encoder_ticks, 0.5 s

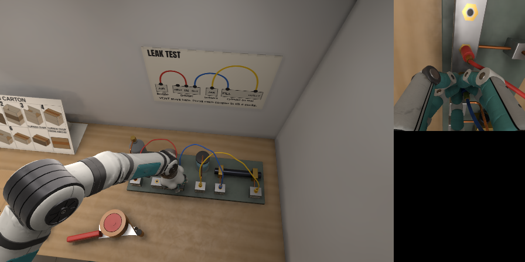R joints 17 52 94 -2 28 18, 616 -179 95, 8 -5 -100, 83 -55 9, 10, tips 0 -11 144, 7 -3 141, 11 8 144, -11 8 144, -6 -2 141. Torso joints 788. Base. Camera 337 -389 1069, 49 19 -85, 37 -93 0
2247,2641,3119,2023,2371,2252,10,0,-11,144,7,-3,141,11,8,144,-11,8,144,-6,-2,141,788,0,0,2048

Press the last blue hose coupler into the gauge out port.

2246,2644,3112,2016,2376,2265,0,0,-4,142,0,0,140,1,0,140,-1,0,140,0,0,139,788,0,0,2048
